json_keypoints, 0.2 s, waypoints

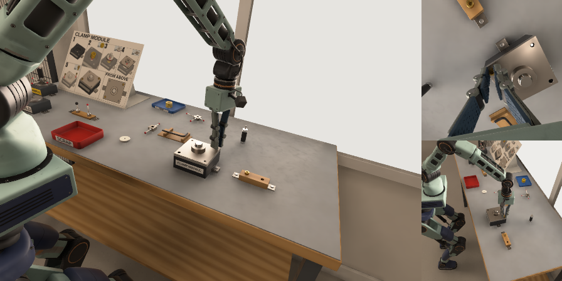R 491 -233 79, 0 -1 -100, -99 17 0, 11. Base. Camera -116 -554 468, 76 43 -49, 54 -83 11
{"arm": {"points": [490.3, -232.1, 199.0, 505.8, -235.7, 79.0, 475.5, -230.5, 78.9]}, "base": [0.0, 0.0, 0.000]}

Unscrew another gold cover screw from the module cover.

{"arm": {"points": [490.2, -231.2, 199.0, 499.2, -227.8, 78.9, 480.3, -234.4, 79.0]}, "base": [-0.1, 0.2, 0.000]}
